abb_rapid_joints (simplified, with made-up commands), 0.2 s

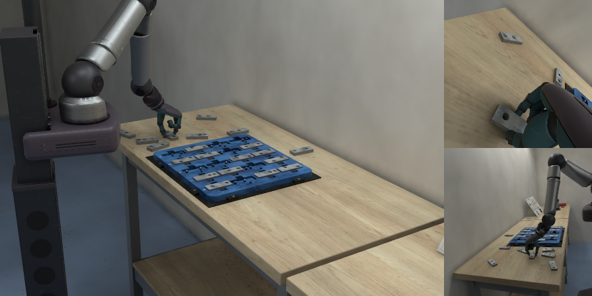R joints -47 57 16 102 -109 35 136, 379 414 11, 0 0 -100, 95 31 0, 12, tips 16 28 124, 15 66 125, 6 43 69, -10 40 63, -19 34 62. Torso joints 761. Base. Camera -11 -1737 810, 25 90 -37, 96 -26 0
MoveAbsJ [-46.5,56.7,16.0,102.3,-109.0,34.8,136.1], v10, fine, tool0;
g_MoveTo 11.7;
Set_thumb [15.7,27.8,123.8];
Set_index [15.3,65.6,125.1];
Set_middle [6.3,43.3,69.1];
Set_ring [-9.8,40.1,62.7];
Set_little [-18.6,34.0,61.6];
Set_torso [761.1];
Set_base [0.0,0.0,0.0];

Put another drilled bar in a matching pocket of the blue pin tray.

MoveAbsJ [-46.4,55.9,16.0,102.7,-108.3,34.6,135.4], v20, fine, tool0;
g_MoveTo 0.0;
Set_thumb [20.4,67.9,103.3];
Set_index [23.3,23.7,101.4];
Set_middle [6.2,43.3,69.0];
Set_ring [-10.0,40.2,62.7];
Set_little [-17.3,34.0,62.1];
Set_base [0.0,0.1,0.0];
